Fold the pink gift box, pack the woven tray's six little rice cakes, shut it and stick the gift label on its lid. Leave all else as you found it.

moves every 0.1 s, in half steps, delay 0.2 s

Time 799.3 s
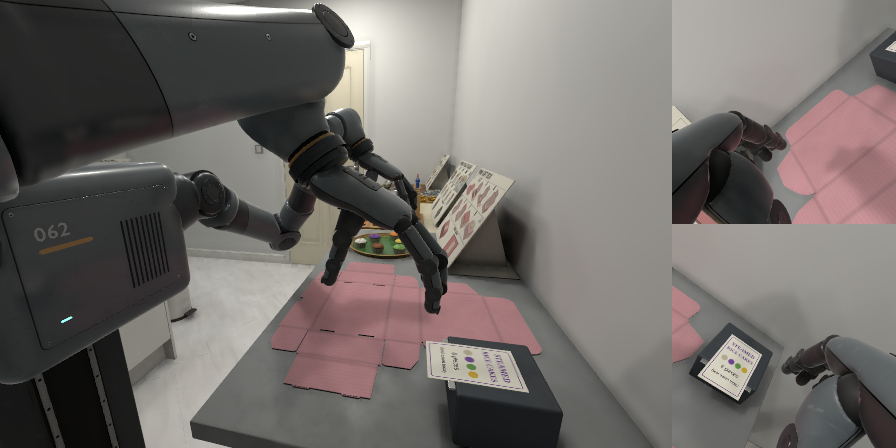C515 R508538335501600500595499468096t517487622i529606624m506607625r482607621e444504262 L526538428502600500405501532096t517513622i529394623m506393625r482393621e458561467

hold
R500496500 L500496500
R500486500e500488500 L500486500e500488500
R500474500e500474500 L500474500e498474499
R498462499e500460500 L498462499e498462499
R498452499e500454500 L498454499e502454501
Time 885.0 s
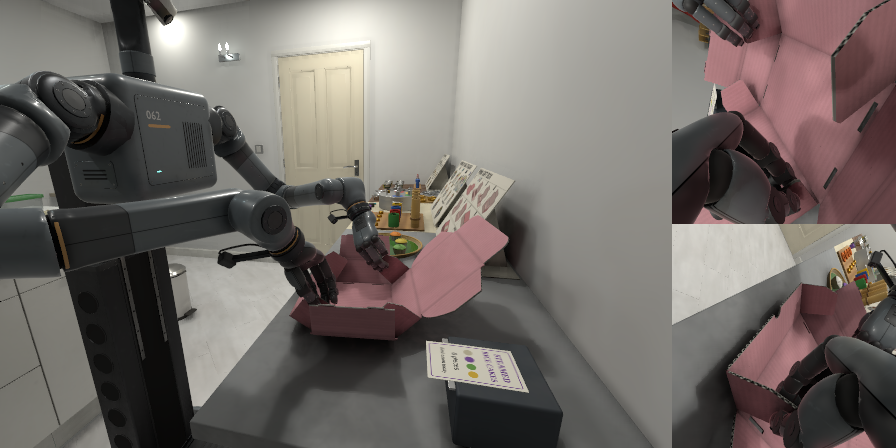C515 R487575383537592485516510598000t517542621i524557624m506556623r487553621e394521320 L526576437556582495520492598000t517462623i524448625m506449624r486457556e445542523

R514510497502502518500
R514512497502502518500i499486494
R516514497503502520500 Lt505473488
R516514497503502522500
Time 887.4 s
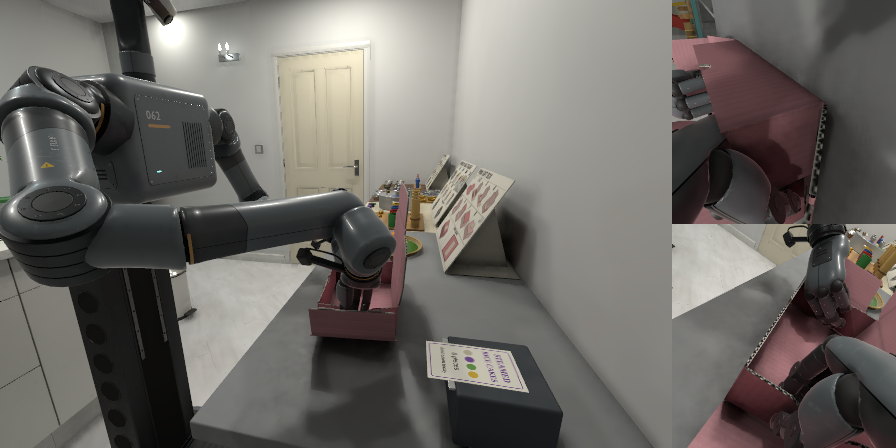C515 R499583382485599498517504599000t516542621i524555623m506557624r487553621e424523334 L519584437582557494518484597000t518462623i524447625m506449624r486457556e426548526

L497522503500502489500
L497524503500502489500t503474488i499515493m500510493
L497524503502502490500
hold
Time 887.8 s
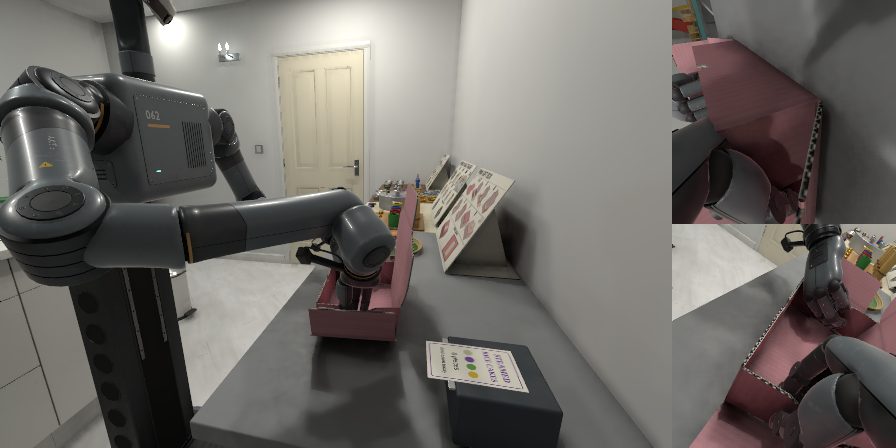C515 R499582382486599498516504599000t517542621i524555623m506557624r487553621e424523334 L519583437585552492518485597000t518462623i524447625m506449624r486457556e424549526

hold
L496524505500500489500
L496526505498502487500
L496526505498502487500
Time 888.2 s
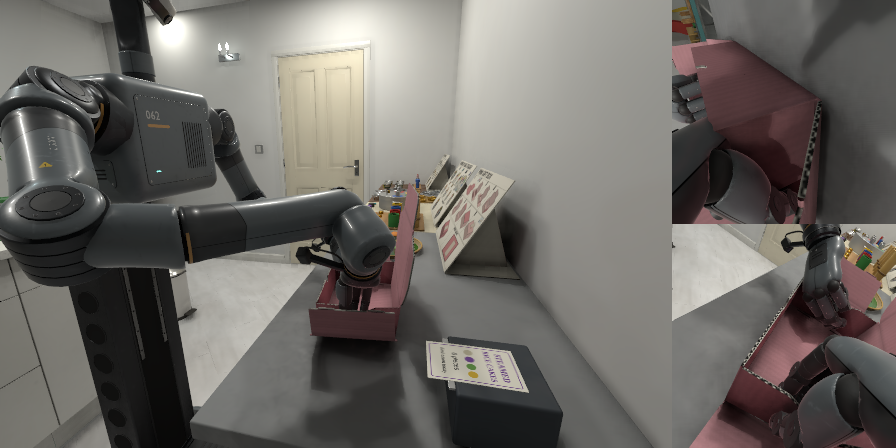C515 R499582382486599498516504599000t517542621i524555623m506556624r487553621e424523334 L519583437585551492519484597000t518461623i524447625m506450623r486457556e424549526

L498528506500502487500
L497528508500502487500
hold
hold
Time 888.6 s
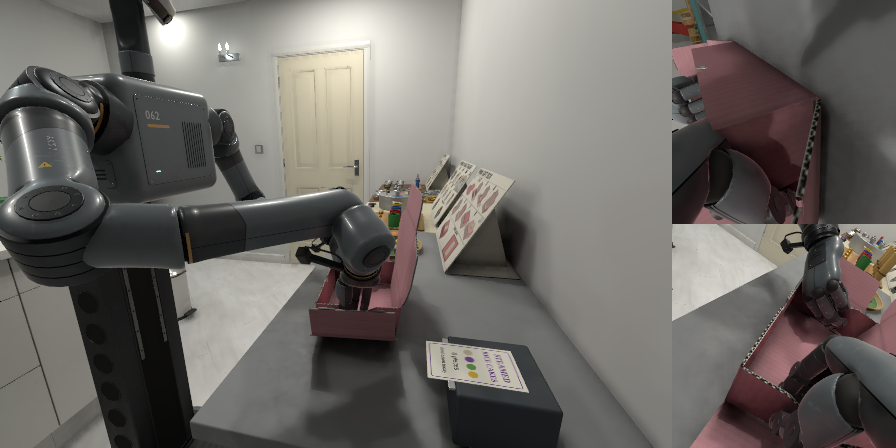C515 R499582382486599498516504599000t517542621i524555623m506556624r487553621e424523334 L519583437586550491519484597000t518461623i524447625m506450623r486457556e423549526

R500512500t502510496i500494498m500495498
R501504503t499500500i500499500m500499500
R501488503t500499500i500501500m500501500r500501500
R502468501t501501500
R504442501t501501500i500501500r500502500
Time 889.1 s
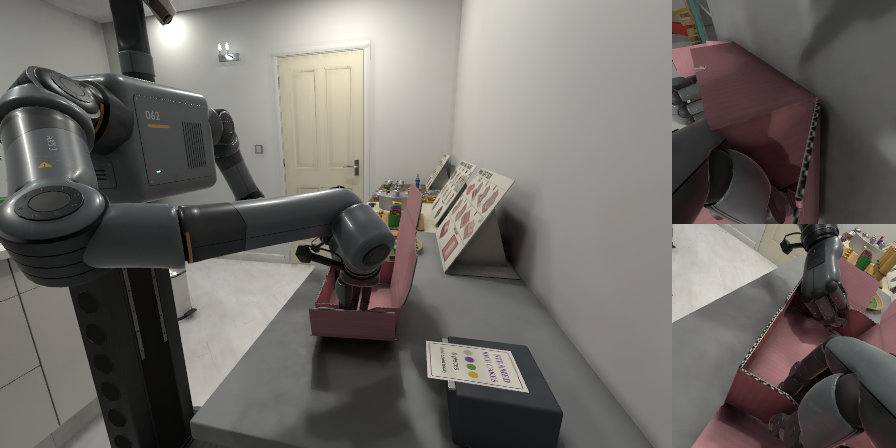C515 R499581383485599498516505599000t516540622i524555623m506557624r487553621e424523334 L519583437587549491519484597000t518462623i524447625m506450623r486457556e423549526

R506426502501500496500r500501500
R504418499506500489500t500493500i501506500m500506500r499507500
R506416496512500479500t500494500i500505500m500503500
R508424490516500474500t500490501i501508501m500507501r499510500e465482468
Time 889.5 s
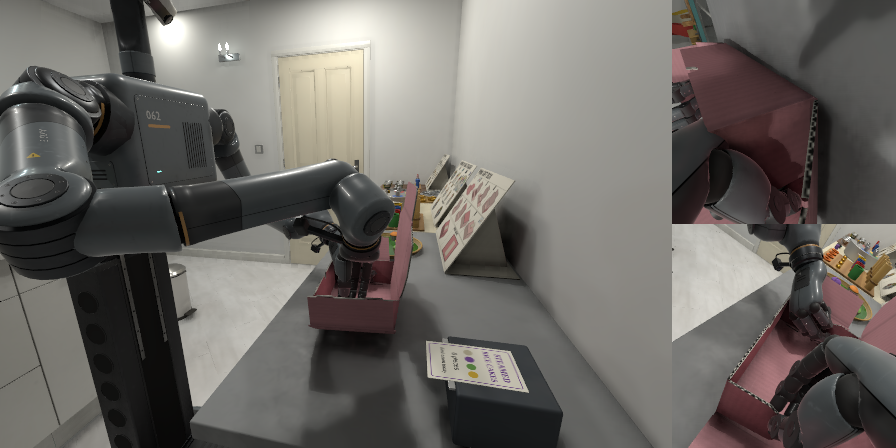C515 R499568383488599498516504599002t517539622i524557623m506558624r487555621e423520331 L519583437587549491519484597000t518461623i524446625m506450623r486457556e422549527

R508436484517500470500t500494501i500504501m500503500r499506500 L500526506
R510456461515500469500t500494501i500504501m500505500r499506500
R508480437513502469500m500503500r500503500
R504502412513504471500t500496500i500503500m500504500r500503500
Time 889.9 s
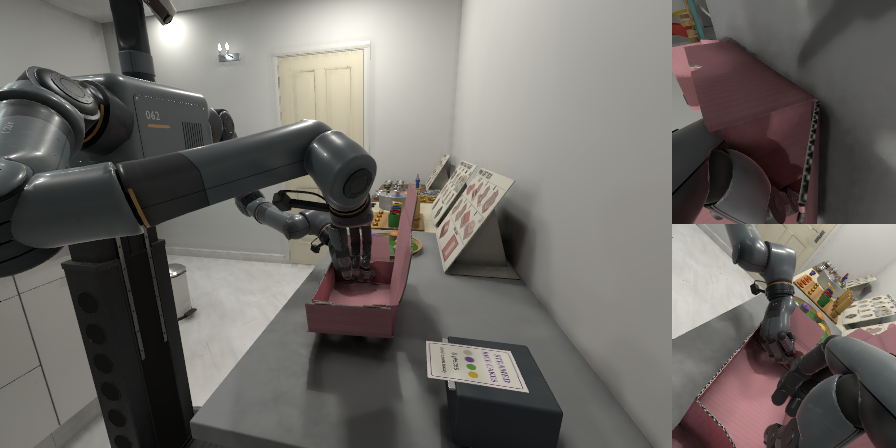C515 R501553380509599510516489598019t517530623i525565624m506564624r486565621e416516325 L519583437587549491519484597000t518461623i524446625m506450623r486457556e422549526

R501518396512504472500
R501530392513506475500t500496500i500504500m500503500r500503500
R502536399517506476500
R504538408523506477500t500496500i500504500m500503500r500503500
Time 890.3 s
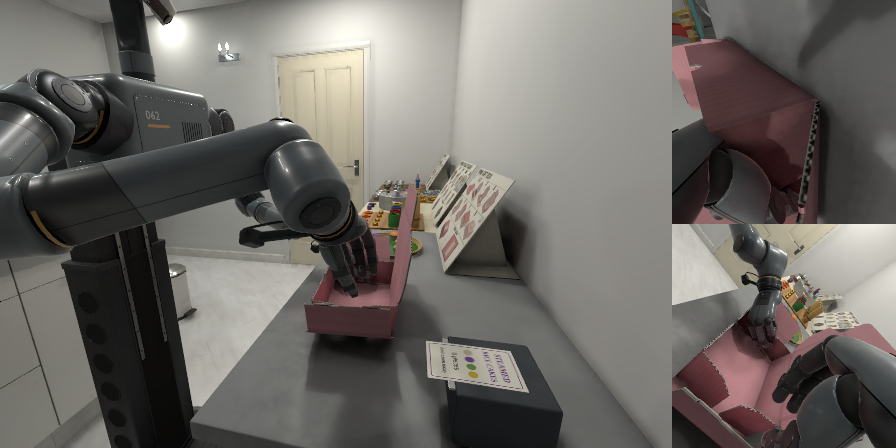C515 R502554361530594518515477596026t517525623i525568624m506569624r485569621e403517320 L519583437587549491519484597000t518461623i524447625m506450623r486457556e422549526

R504540423526506480500m500503500
R503550450527504484500t500497500i500503500m500503500r500503500
R504558478525502490500t500497500m500503500
R506562502521502495500
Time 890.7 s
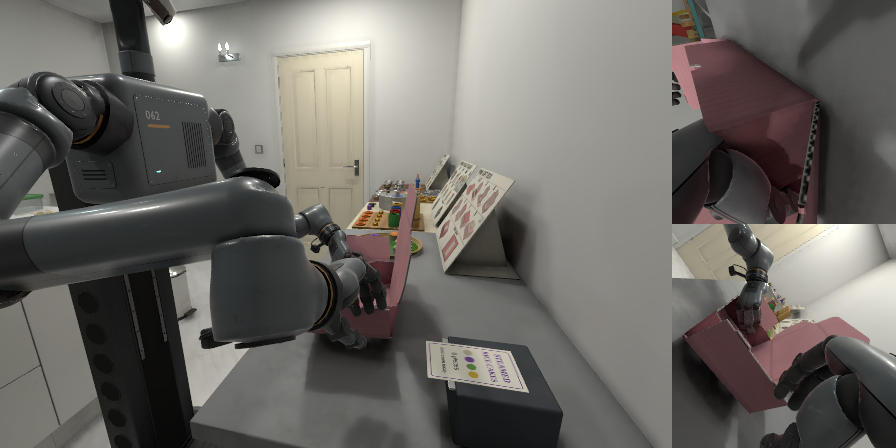C515 R503562343546583532514457589034t517522623i526572624m506572624r485572621e396524322 L519583437587549491519484597000t518461623i524447625m506450623r486457556e422549526

R507560517516502497500i500501500r500501500e517524523
R504552518513500498500
R503540514509500499500
R504522508504500499500
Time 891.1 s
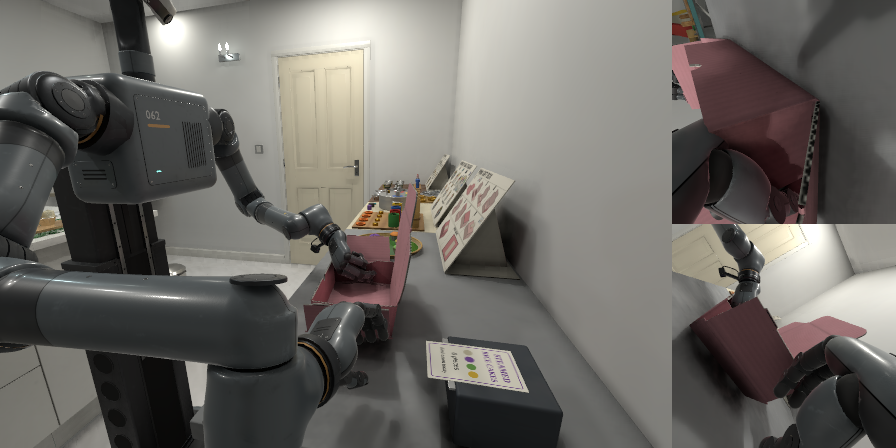C515 R503574344550575544512444582039t517519623i526574624m506575624r485574621e399531328 L519583437587549491519484597000t518461623i524447625m506450623r486457556e422549526

R503508503
hold
hold
hold
hold
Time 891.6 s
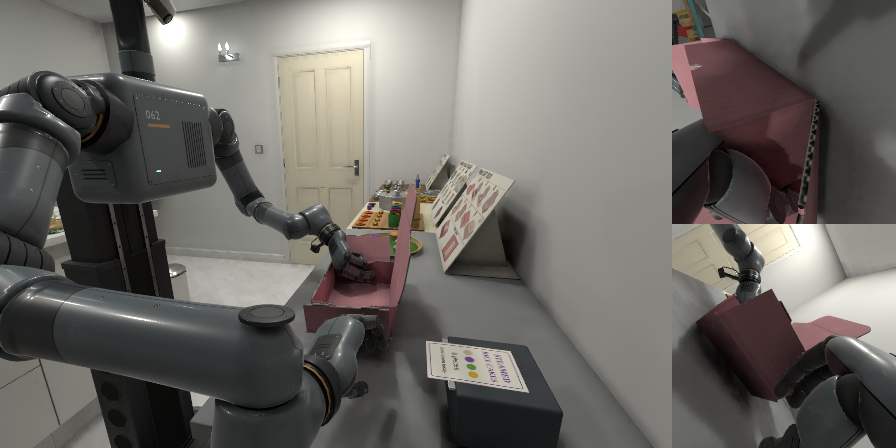C515 R503578345550573547511441580039t517519623i526574624m506575624r485574621e401533331 L519583437587549491519484597000t518461623i524447625m506450623r486457556e422549526

R504502501
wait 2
R504502501
hold
R503500503t500499500i500501500r500501500
R503490514
R502478529500502500500t500499500i500501500m500501500r500502500
R501462543500504500500
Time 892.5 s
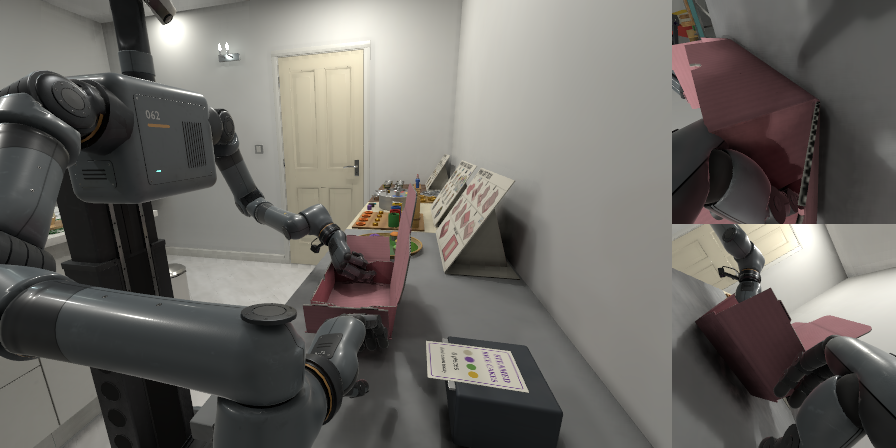C515 R504578346550573547512441580039t517519623i526575624m506575624r485575621e402533331 L519583437587549491519484597000t518461623i524447625m506450623r486457556e422549526

R501452556t500498500i500502500m500503500r500502500
R503454567504502499500
R507464575509502499500t500497500i500502500m500503500r500502500e482506502
R511484574513502498500e494514511
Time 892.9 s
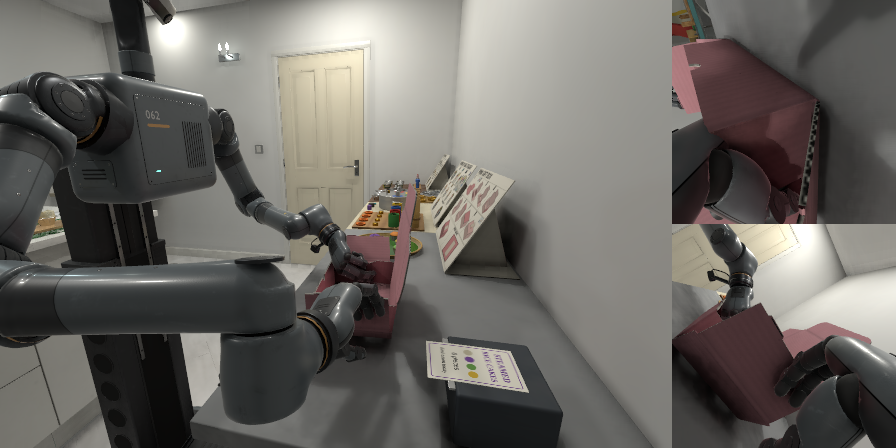C515 R503569356551573546513441580042t517518623i526576624m506576624r485577621e396534330 L519583437587548491519484597000t518461623i524447625m506450623r486457556e422549526

R514504569514500497500t500500501i500500501m500499500r500500499
R514520560511500498500t500501500r500499500
R513526552504500499500t500503500i500498500m500498500r500497500
R511530540496500501500t500504499i500497499r500497500
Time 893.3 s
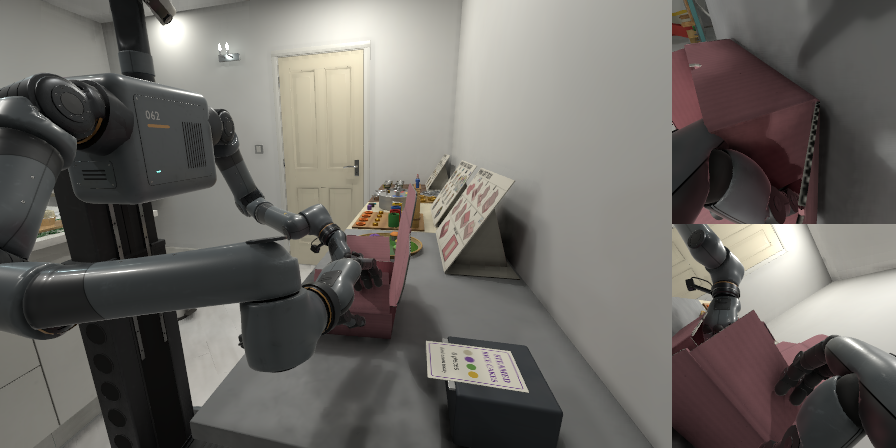C515 R505567371553568551513434574045t517516624i526577625m506578624r485578621e394537332 L519583437587548491519484597000t518461623i524447625m506450623r486457556e422549526

R510530531489500502500t501510499i499493499m500498500r500496500
R507528522486500503500t501519496i499488498m500495499
R506524513482500504500t502521496i499486498m500494499r500498500
R504520506482500504500t501515496m500494499r500495500
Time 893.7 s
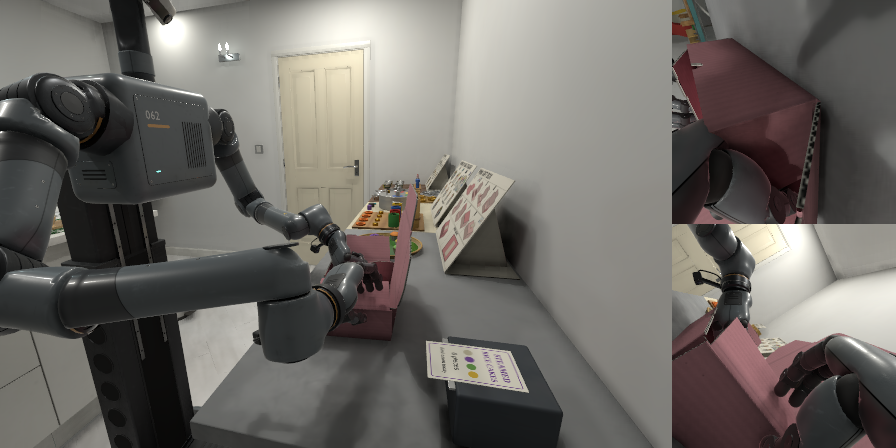C515 R507572379552570549513437576035t517523623i526574625m506575624r485574621e396539336 L519583437587548491519483597000t518461623i524447625m506449623r486457556e422549526

R504518506482500502500t501505499i499491498m500498500
R504516508480502501500t501499500i499493498r500498500
R504512512475504499500t500490502i500497499m500503501r500502500e499480480
R505514515469504497500t500484503i500503500m500506501r499506500
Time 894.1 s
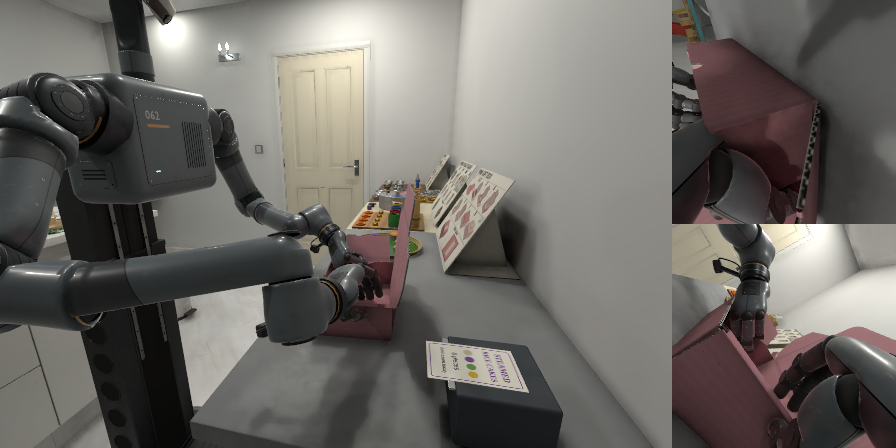C515 R507575380552576540514446583019t517536620i526573625m506570623r485569621e397538334 L519583437587549491519483597000t518461623i524447625m506449623r486457556e422549526

R504514518467504497500i500502501m500503501r500504500
R503510520465504496500t500489502i500505501m500505501r499506500
R504506518464506493500t500497500i500501500m500501500r500501500
R504508512467506492500t500499500
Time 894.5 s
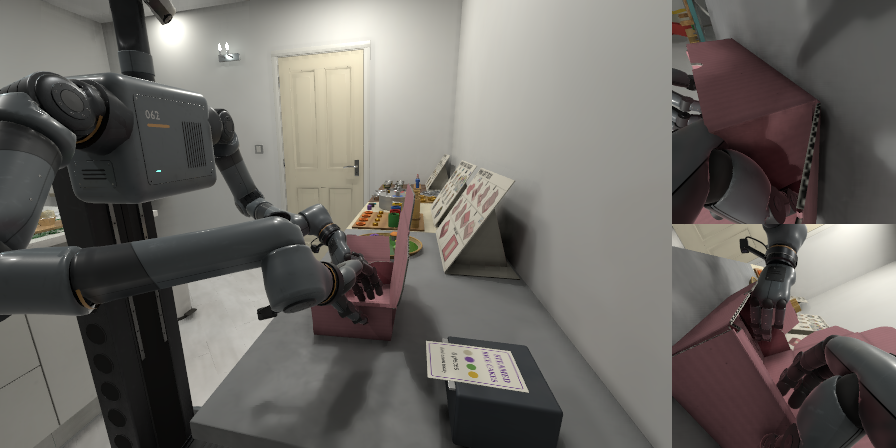C515 R508576382554581522516465592038t517521623i526576625m506574625r485574621e397534330 L519583437587549491519483597000t518461623i524447625m506449623r486457556e422549526

R502512507470504489500t500504500i500499500m500497500r500497500
R499516502471502487500t500505500i500498500m500499500r500495500
R498516499471502485500t500507499i500497500m500499500
R497516497478502486500t501506499i500495500m500499500r500497500
